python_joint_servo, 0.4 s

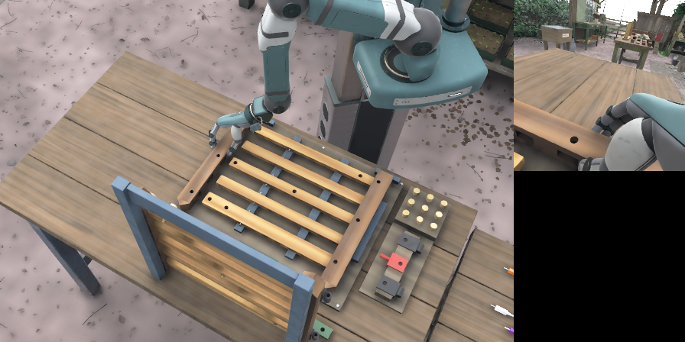R joints 97 61 122 -50 45, 31 -493 45, 38 -34 -86, -67 -75 0, 33, tips 15 24 124, 23 72 125, 6 72 125. Torso joints 797. Base. Camera 953 -572 1397, -52 10 -85, 20 98 0
arm.servo_j([1.700, 1.065, 2.135, -0.875, 0.785])
arm.gripper.move(0.033)
arm.move_thumb(0.015, 0.024, 0.124)
arm.move_index(0.023, 0.072, 0.125)
arm.move_middle(0.006, 0.072, 0.125)
torso.move(0.797)
base.move(0.000, 0.000, 0.000)

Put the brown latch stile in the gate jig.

arm.servo_j([1.707, 1.051, 2.162, -0.867, 0.756])
arm.gripper.move(0.018)
arm.move_thumb(0.019, 0.061, 0.109)
arm.move_index(0.022, 0.051, 0.119)
arm.move_middle(0.005, 0.053, 0.118)
base.move(0.000, 0.000, -0.001)
